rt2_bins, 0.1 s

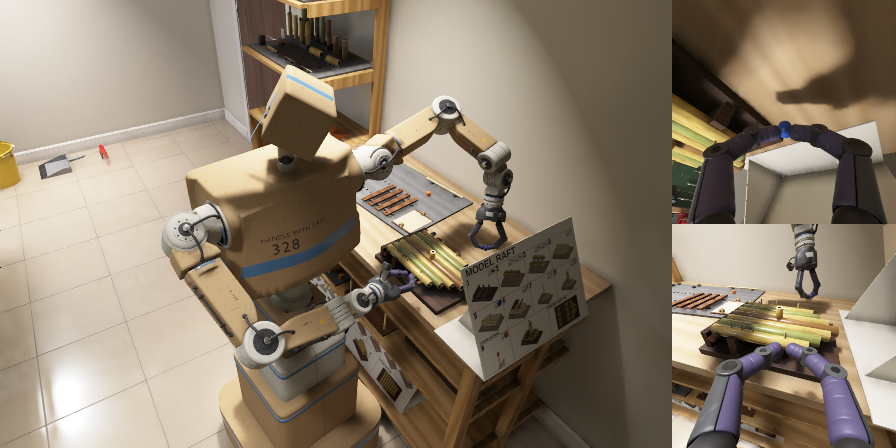R 236 252 101, -14 96 -24, 99 15 0, 3, tips 0 -10 146, 0 10 146. L 278 565 65, 24 -29 -93, 62 78 -8, 7, tips 0 13 130, 0 -11 131. Base. Camera 864 -504 1010, -63 49 -60, 62 79 1

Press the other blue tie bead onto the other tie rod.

0 128 128 128 128 128 128 249 128 128 128 128 128 128 128 126 128 127 129 112 255 128 128 128 128 128 128 128 128 128
